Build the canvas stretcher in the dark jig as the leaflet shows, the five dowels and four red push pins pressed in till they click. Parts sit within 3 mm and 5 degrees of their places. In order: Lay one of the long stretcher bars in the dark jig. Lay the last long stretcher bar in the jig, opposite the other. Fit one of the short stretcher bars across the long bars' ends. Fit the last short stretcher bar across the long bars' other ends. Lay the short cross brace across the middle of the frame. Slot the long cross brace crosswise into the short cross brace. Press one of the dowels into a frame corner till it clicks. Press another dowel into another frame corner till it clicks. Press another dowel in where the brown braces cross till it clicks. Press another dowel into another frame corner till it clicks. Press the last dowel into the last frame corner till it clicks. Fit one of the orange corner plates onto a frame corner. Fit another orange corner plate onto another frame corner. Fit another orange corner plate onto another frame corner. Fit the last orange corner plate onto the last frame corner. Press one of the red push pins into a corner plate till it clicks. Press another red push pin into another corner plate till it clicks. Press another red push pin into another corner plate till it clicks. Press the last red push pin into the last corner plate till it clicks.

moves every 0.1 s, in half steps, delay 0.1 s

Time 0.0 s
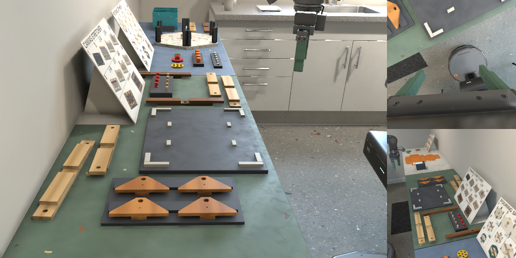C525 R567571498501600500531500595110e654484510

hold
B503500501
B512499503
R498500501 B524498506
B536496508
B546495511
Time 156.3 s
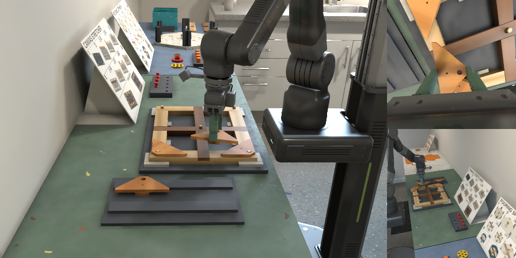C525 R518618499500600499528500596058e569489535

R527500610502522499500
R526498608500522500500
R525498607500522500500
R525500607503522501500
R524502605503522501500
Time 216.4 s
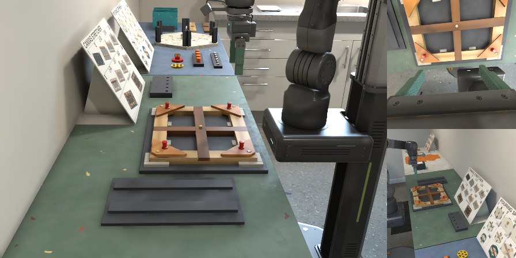C525 R530581526501600499498501600110e603484569

R497500517
hold
hold
hold
hold
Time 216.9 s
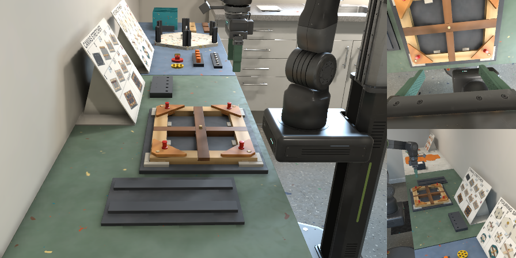C525 R529581529501600500497500600110e603484569

hold
hold
hold
hold
hold
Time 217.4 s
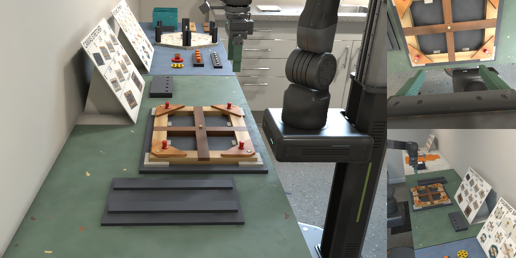C525 R529581529501600500498500600110e603484569

hold
hold
hold
hold
hold
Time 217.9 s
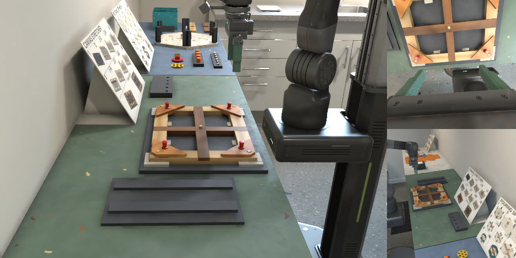C525 R529581529501600500498500600110e603484569

done
